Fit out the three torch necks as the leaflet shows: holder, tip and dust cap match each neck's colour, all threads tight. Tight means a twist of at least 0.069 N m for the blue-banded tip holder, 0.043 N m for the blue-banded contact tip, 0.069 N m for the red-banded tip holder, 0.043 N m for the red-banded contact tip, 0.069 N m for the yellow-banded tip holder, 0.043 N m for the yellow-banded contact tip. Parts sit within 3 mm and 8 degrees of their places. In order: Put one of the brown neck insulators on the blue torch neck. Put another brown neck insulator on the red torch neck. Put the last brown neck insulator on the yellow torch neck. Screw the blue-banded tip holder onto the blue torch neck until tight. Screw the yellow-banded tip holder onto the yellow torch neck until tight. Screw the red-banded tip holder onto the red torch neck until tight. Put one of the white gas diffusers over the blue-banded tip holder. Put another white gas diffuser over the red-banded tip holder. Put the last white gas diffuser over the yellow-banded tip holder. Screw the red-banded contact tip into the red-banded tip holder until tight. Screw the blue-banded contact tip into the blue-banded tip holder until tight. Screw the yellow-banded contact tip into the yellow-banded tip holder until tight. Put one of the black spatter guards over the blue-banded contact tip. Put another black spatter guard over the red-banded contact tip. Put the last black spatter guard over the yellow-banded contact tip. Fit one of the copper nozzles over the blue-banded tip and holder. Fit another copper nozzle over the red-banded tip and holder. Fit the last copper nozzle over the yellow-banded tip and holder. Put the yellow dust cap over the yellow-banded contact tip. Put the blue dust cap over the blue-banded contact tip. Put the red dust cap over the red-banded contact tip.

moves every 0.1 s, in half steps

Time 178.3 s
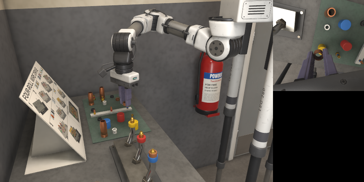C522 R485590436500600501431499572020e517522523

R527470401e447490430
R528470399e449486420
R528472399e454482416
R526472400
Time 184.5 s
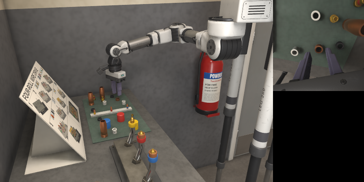C522 R468615519501600500431501572032e552542550

R498508501
hold
hold
R502508499
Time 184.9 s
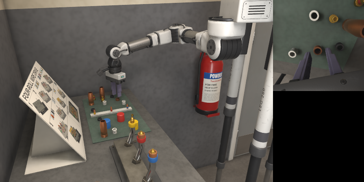C522 R468616519501600500431500572032e552542549

R503518496
R501524497
R499522498
R500518500
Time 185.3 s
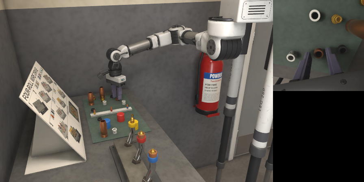C522 R468620519501600500431500572032e552544549

R500514500
hold
R500502500
R500500500501500502492
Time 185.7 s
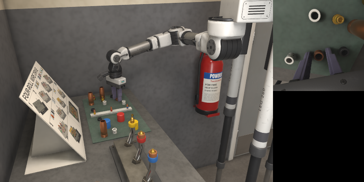C522 R468622519501600500431500572032e552545549

hold
R501500502500500500500
hold
R500500500500500500492
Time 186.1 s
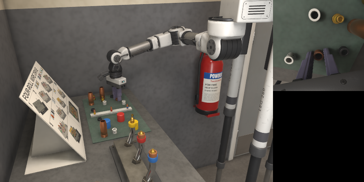C522 R468622519500600501431500572024e552545549

hold
R500500500500500500492
hold
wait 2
R500474496
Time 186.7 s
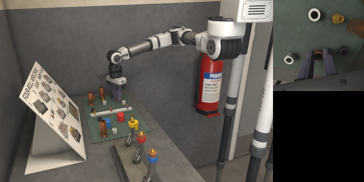C522 R469622519500600501431500572021e552545549

R503446488
R509432463
R514432436
R518442415
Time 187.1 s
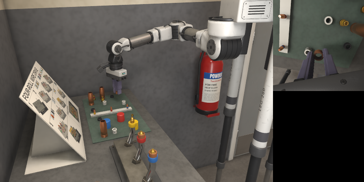C522 R471607509500600501431499572021e552538549

R520454405e478480490
R522462399
R523466397
R523468397
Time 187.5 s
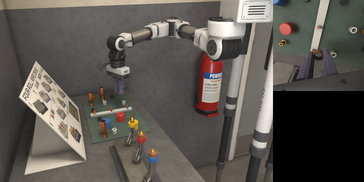C522 R475599487500600501431499572021e545533546

R521468398
R522468399
R523468399
R523470397
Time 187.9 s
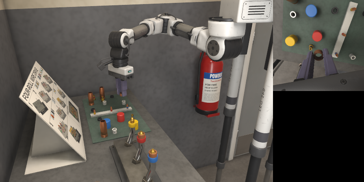C522 R480592465500600501431499572021e534528539

R521470398
R523470397
R523468397
R521468398
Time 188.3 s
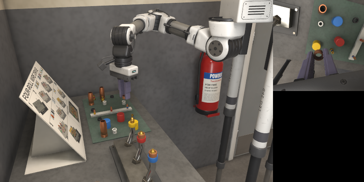C522 R484586445500600501431499572021e520523527

R521470398
R521472398e444484422
R523478397e447490419
R522494401
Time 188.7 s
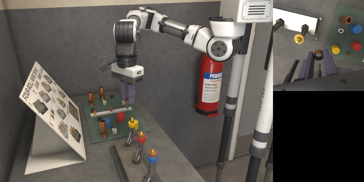C522 R489580422500600501431499572021e508519510

R520510409
R512526439
R507536472
R503526492
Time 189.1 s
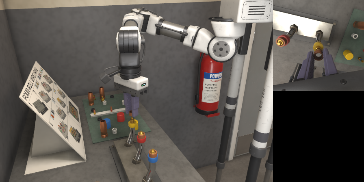C522 R492586409500600501431499572021e501520498

hold
hold
hold
R498508501
R498516501
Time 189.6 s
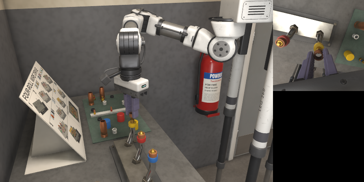C522 R491587409500600501431499572021e501521498

R500518500
R502516499
R500514500
R500514500
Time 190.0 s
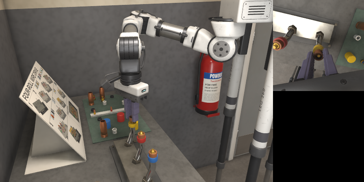C522 R491590409500600501431499572021e501522498

R500512500
R500510500
hold
hold
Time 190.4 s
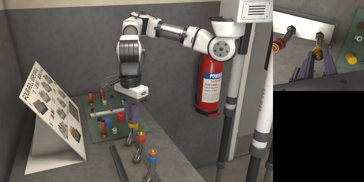C522 R491592409500600501431499572021e500523498

R500502500499500498511
hold
R500502500500500500500
hold
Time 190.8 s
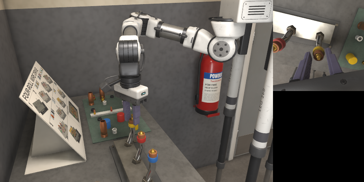C522 R491592409501600501431500572032e500523498

R500496500
R501478502
R500454504500498500496
R498432514500486500500
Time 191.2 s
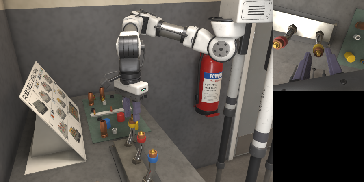C522 R491587409500600501430500572032e501521499

R498424529500470500500
R497450559500452500500
R497488583500438500500
R496524590500432500500
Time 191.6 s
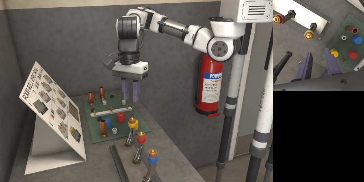C522 R491577421500600500410500545028e508520510

R497544588502430499500
R498554585502430499500
R497556583500430500500e547556568
R497558583500430500500e552554564
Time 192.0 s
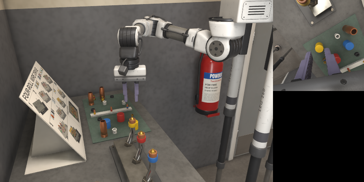C522 R490588439500600500400500494028e517531526

R496558581502430499500e554546559
R497560579503430501500e555544552
R498562576501430502500
R499564569500430500500
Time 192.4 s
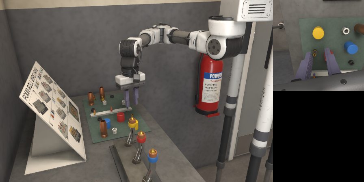C522 R490601457500600501417500444028e530541538

R498562558502434499500
R498552538502446499500
R498540519500460500500
R499522507500478500500
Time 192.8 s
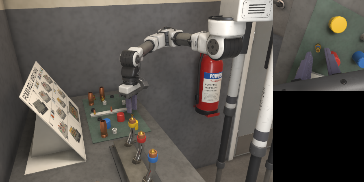C522 R489612466501600501443501418028e537545542

R500508500
hold
hold
R500512500
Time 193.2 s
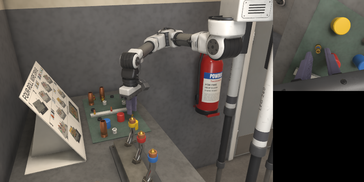C522 R489614466501600501449501414028e537546542

R502526499
R502534499e499522498
R502532499e498524496
R500524500
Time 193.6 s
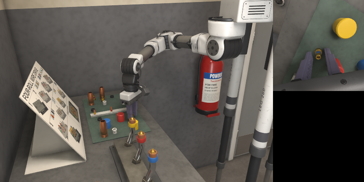C522 R490620466501600501448501414028e536550542

R500518500
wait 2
R500500500
R500500500500500500492
hold
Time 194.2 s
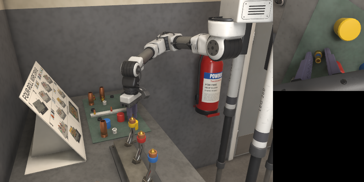C522 R490623466501600501448501414028e536551542

hold
hold
R500500500500500500492
hold
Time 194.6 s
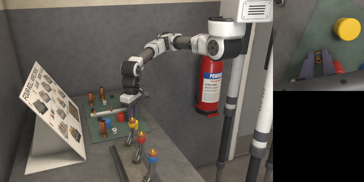C522 R490623466501600501448501414017e536551542

R500500500500500500493
hold
R500500500500500500493
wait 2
R500474500
R501446497500498500500
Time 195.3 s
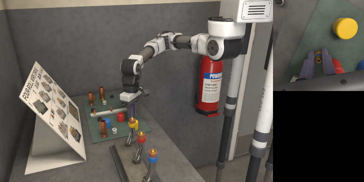C522 R490619466501600501448501414016e536550542

R502422490500488500500
R504408480500478500500
R506408462500464500500e475458483
R510418440502452499500
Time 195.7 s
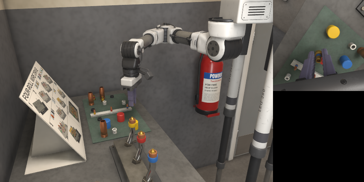C522 R491600459500600501467501406016e534540541

R514434421502448499500
R514450407499448498500
R515466400499448498500
R518476397500448500500
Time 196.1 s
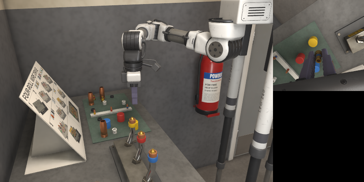C522 R494590439501600501506501400016e519534528

R517482395498448501500
R518482397498450501500
R518482397500450500500
R517482395500448500500
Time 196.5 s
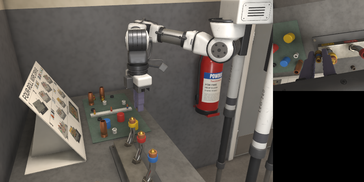C522 R497586419500600501539501408016e504532509

R517482395499448498500
R517480395498448501500
R517480395498448501500
R518482397500450500500
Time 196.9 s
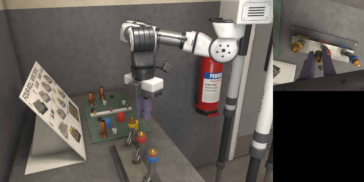C522 R502581393500600501575500434016e495530486

R518486397500450500500
R515488396498448501500
R515498400498448501500
R514512412500450500500
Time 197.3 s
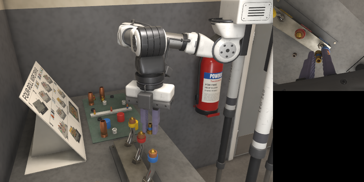C522 R505580371500600501594500467016e492530463

R509528443500460500500
R504536476498472501500
R500526496498486501500
R500510500
